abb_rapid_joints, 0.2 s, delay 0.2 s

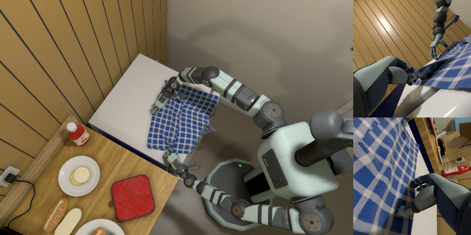R joints 96 55 -10 60 -47 -16 -78, 463 -545 13, 18 -16 -97, 78 63 3, 75, tips 13 -5 104, 18 83 105, 3 81 105, -10 78 102. L joints 44 -15 84 34 -21 -21 -110, 478 -280 27, 18 -76 -62, -39 52 -76, 0, tips 12 -40 104, 21 -44 106, 4 -37 104, -11 -38 102. Torso joints 826. Camera 609 90 1417, -15 -36 -92, -96 28 5
T_ROB_R: MoveAbsJ [96.4,55.5,-10.1,59.7,-47.1,-15.9,-77.9], vmax, fine, tool0;
T_ROB_R: g_MoveTo 75.1;
T_ROB_R: Set_thumb [13.3,-5.3,104.2];
T_ROB_R: Set_index [17.5,83.4,105.3];
T_ROB_R: Set_middle [3.4,81.5,105.1];
T_ROB_R: Set_ring [-10.4,77.5,102.3];
T_ROB_L: MoveAbsJ [44.2,-14.7,83.6,33.8,-21.4,-21.4,-109.8], vmax, fine, tool0;
T_ROB_L: g_MoveTo 0.0;
T_ROB_L: Set_thumb [12.4,-40.1,104.2];
T_ROB_L: Set_index [21.0,-43.7,106.0];
T_ROB_L: Set_middle [3.9,-36.8,103.6];
T_ROB_L: Set_ring [-10.7,-38.0,102.5];
Set_torso [825.9];

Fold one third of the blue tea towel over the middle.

T_ROB_R: MoveAbsJ [95.4,55.7,-9.3,59.0,-47.5,-16.1,-77.8], vmax, fine, tool0;
T_ROB_R: g_MoveTo 72.4;
T_ROB_R: Set_thumb [13.0,-2.8,105.0];
T_ROB_R: Set_index [17.4,83.4,105.3];
T_ROB_R: Set_middle [3.4,81.0,105.1];
T_ROB_R: Set_ring [-10.4,77.8,102.3];
T_ROB_L: MoveAbsJ [44.2,-14.9,83.7,33.4,-21.3,-21.6,-109.8], vmax, fine, tool0;
T_ROB_L: g_MoveTo 0.5;
T_ROB_L: Set_thumb [14.9,-57.5,96.4];
T_ROB_L: Set_index [15.7,-28.2,99.4];
T_ROB_L: Set_middle [4.0,-34.0,102.0];
T_ROB_L: Set_ring [-10.7,-38.8,102.4];
